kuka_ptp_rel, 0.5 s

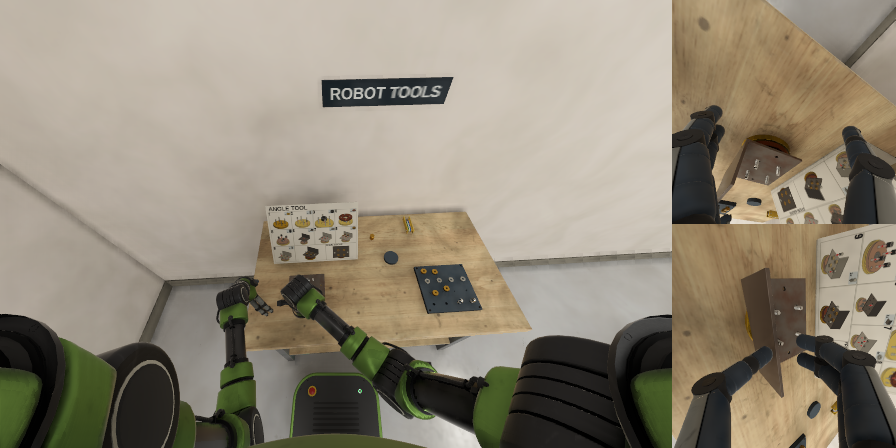R joints -50 9 84 3 -94 46, 439 124 137, 59 5 -80, 80 6 59, 26, tips 0 -21 144, 12 22 146, -12 21 146. L joints 20 -13 99 7 -44 -167, 447 307 97, 13 -22 -97, 86 50 0, 126, tips 0 75 145, 12 -74 147, -12 -74 147. Torso joints 825. Base. Head 0 52. Camera 108 2 1005, 62 0 -78, 0 -100 0

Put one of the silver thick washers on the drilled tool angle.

R: PTP_REL {A1 9.10, A2 -3.24, A3 8.71, A4 6.02, A5 -3.26, A6 8.22}
R: GRIP(30.5)
